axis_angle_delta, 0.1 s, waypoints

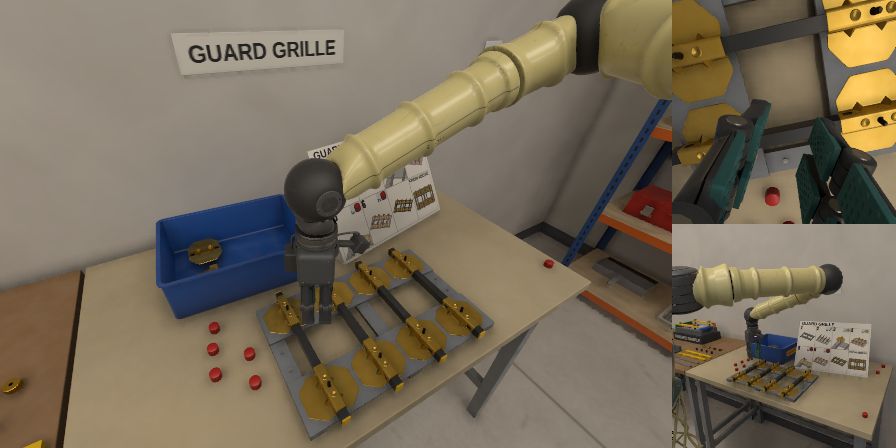R 536 -394 118, 0 3 -100, -40 92 3, 32. Base. Camera 374 -73 555, 30 -75 -58, -92 -38 1

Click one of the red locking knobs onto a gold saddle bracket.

position: 6.6 4.9 0.0; rotation: -0.07 -0.01 1.00 16.0
base: 0.0 0.0 0.0
